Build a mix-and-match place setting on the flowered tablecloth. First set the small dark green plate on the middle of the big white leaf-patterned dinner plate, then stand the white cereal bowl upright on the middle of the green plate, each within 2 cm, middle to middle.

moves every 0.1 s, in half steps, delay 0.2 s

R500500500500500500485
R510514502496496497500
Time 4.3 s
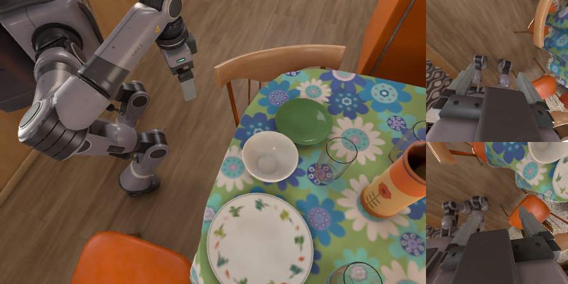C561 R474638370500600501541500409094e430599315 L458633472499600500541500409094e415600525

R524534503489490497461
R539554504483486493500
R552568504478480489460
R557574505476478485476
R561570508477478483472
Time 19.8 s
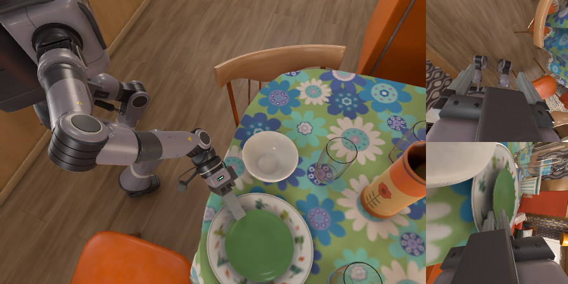C561 R506688301547551428528414457012e436610314 L458633472499600500541500409094e415600525

R489454538515500510500e488438516
R493446551522500515516e483434518
R497444567525500516500e483450516
R503452582525500516524e491472509
R508460591526500518500
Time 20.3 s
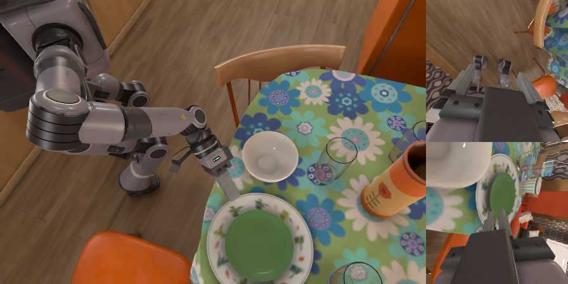C561 R502676312542564436535423447021e433597317 L458633472499600500541500409094e415600525

R514470594528500519500
R522484595528502519500
R531494595529502521500e551522518
R537506589529500521500e558500537
R540512587527500517500
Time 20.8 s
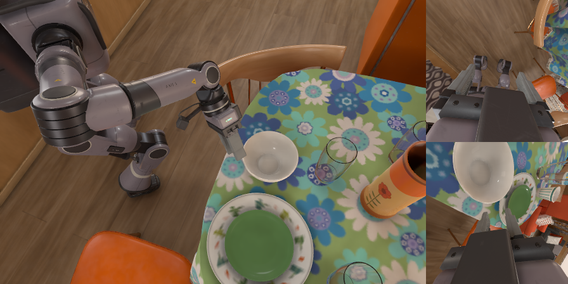C561 R506668337529584455547446430036e436596319 L458632472499600500541500409094e415600525

R536514571523500513500
R527512551518500508500
R517508527
R506504508503500501500
hold
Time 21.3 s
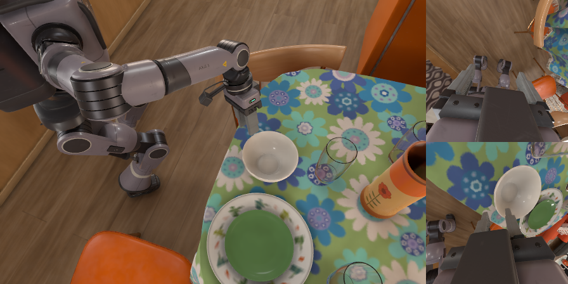C561 R515670356517595473552468421036e450595330 L458633472499600500541500409094e415600525

hold
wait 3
R499500498
hold
hold
hold
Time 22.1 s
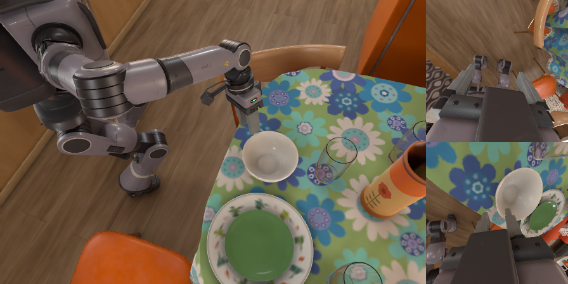C561 R515670357517595474552469421036e451595331 L458633472499600500541500409094e415600525

R505516497
R509534495501498502500
R510544493
R509544491
R508540489
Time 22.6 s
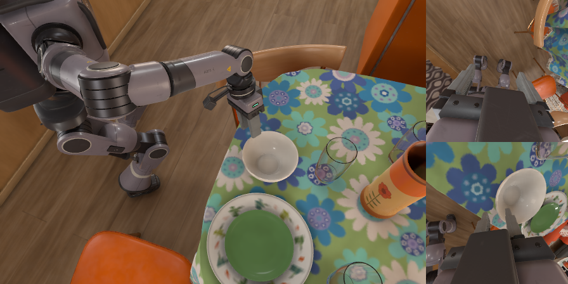C561 R517677356517595474553469421036e453597332 L458633472499600500541500409094e415600525

R506534490500500500464
R503524494
R503514496
hold
hold
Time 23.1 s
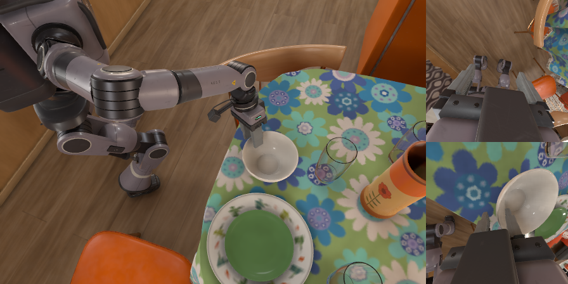C561 R518684354517595474553469421035e455600333 L458633472499600500541500409094e415600525

hold
hold
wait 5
R499478498499500498500
R497458490
R494442467
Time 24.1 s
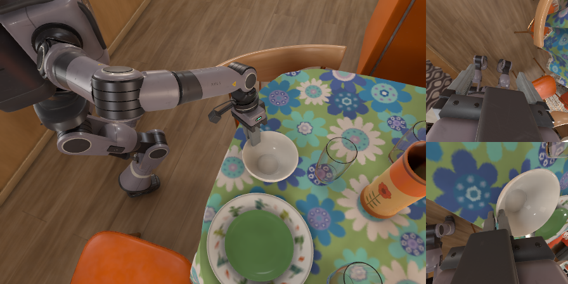C561 R518685354516595475554470421012e455600332 L458633472499600500541500409094e415600525

R488440443499502498500
R484448424
R482462412
R481480410
R480492413e457526466
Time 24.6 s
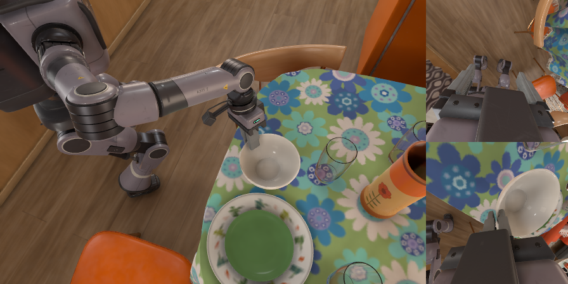C561 R516671342517595475553470420012e445602322 L458633472499600500541500409094e415600525

R481500410e460492481
R480502404e460482485
R478506405e468480490
R479508407e472478495
R482506421e483482498
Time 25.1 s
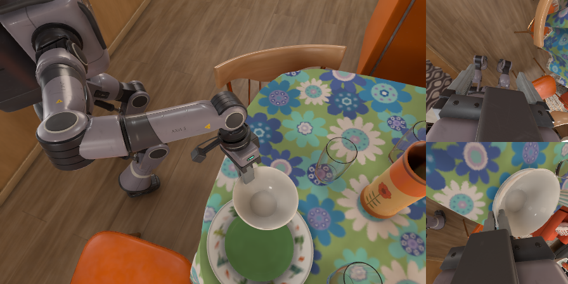C561 R511670317517595476553470420012e432607313 L458633472499600500541500409094e415600525

R487504441
R493500465497500499500
hold
hold
hold
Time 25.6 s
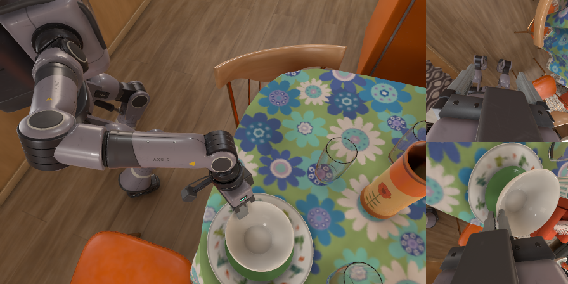C561 R507672299518595475552470420012e427603312 L458633472499600500541500409094e415600525

R500498500497500499500
hold
R503512501
R504530503498500501500
R503540501
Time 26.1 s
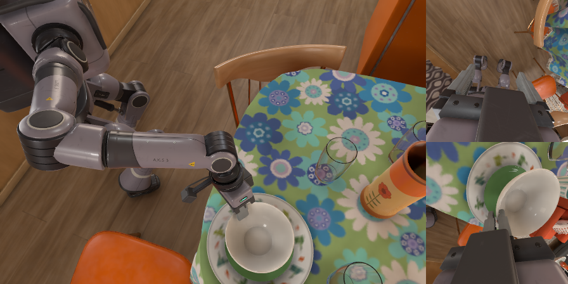C561 R507672298517595475552469421012e427603312 L458633472499600500541500409094e415600525

R504538498
R502530499
R503522501500500500525
R500510500
hold
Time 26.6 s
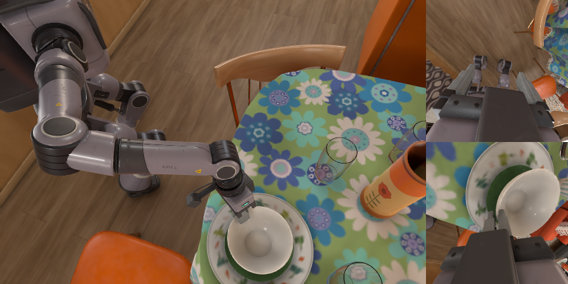C561 R507682299516595475553470421012e430608312 L458633472499600500541500409094e415600525

hold
hold
hold
hold
hold
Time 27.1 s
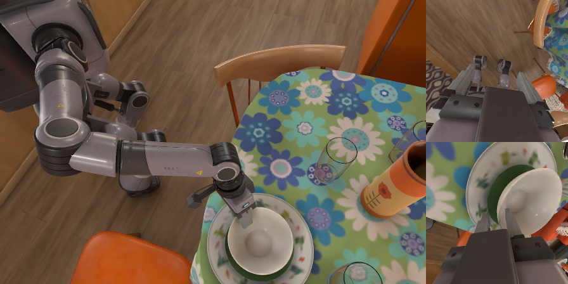C561 R507683299516595474553470421037e430609312 L458633472499600500541500409094e415600525

hold
R498482505
R494462510
R490446515
R486442521502500499516
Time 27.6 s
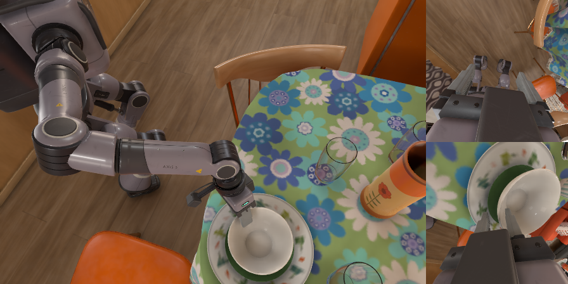C561 R507681299517595474553470421037e430608312 L458633472499600500541500409094e415600525

R480438531
R475438538500500500524
R476450536
R483466527
R491484514
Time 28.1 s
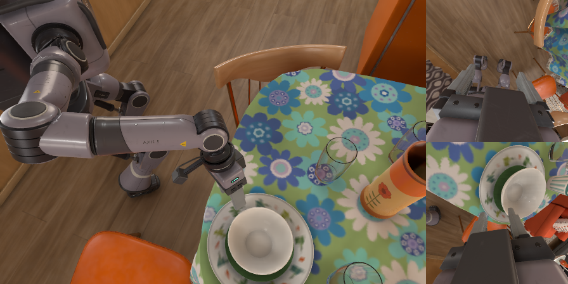C561 R501663308517595474552469421061e422596313 L458633472499600500541500409094e415600525

R497494504
R500500500
hold
hold
hold
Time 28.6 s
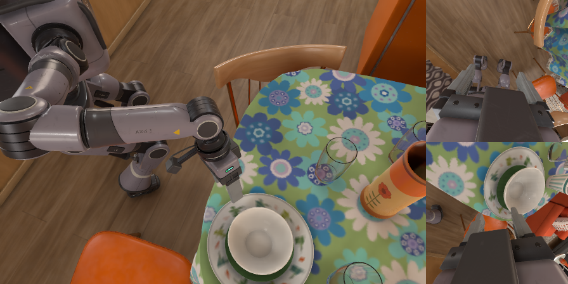C561 R500661310517595475553470421061e421595314 L458633472499600500541500409094e415600525

hold
hold
hold
hold
hold
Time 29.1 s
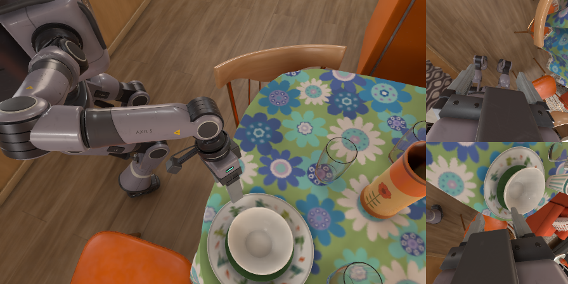C561 R500661310517595475553470421061e421595313 L458633472499600500541500409094e415600525

done
